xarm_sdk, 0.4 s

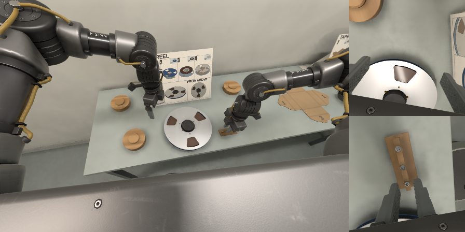R 381 -320 58, 0 0 -100, -100 -8 0, 22. L 487 43 161, 0 0 -100, 93 -36 0, 110. Base. Head -6 58. Camera 119 -7 653, 53 -6 -85, -11 -99 0
right.set_servo_cartesian([381.4, -320.4, 57.8, -179.9, 0.0, -85.3])
right.set_gripper_position(173)
left.set_servo_cartesian([487.3, 43.3, 161.3, 180.0, 0.0, 69.0])
left.set_gripper_position(848)
base.move(0.0, 0.0, 0.0)
head.move(-6.1, 58.0)

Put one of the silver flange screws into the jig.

right.set_servo_cartesian([381.1, -319.8, 48.5, -179.9, 0.0, -85.3])
right.set_gripper_position(135)
left.set_servo_cartesian([487.1, 43.2, 161.5, 180.0, 0.0, 69.0])
base.move(0.2, 0.0, 0.0)
